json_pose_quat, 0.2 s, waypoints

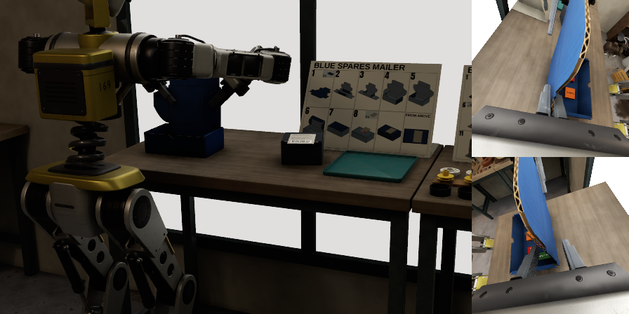R 530 -81 149, -9 71 -70, 99 2 -10, 46. L 528 84 148, -5 -71 -70, -99 -2 10, 3. Base. Camera -1333 -1031 541, 87 41 -27, 42 -91 -3
{"right": {"position": [0.530, -0.081, 0.149], "rotation": [0.307, -0.658, -0.647, -0.233], "gripper": 0.046}, "left": {"position": [0.528, 0.084, 0.148], "rotation": [0.301, 0.672, -0.632, 0.242], "gripper": 0.003}, "base": [0.000, 0.000, 0.000]}

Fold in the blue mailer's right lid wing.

{"right": {"position": [0.530, -0.080, 0.149], "rotation": [0.307, -0.659, -0.645, -0.234]}, "left": {"position": [0.528, 0.082, 0.148], "gripper": 0.000}}
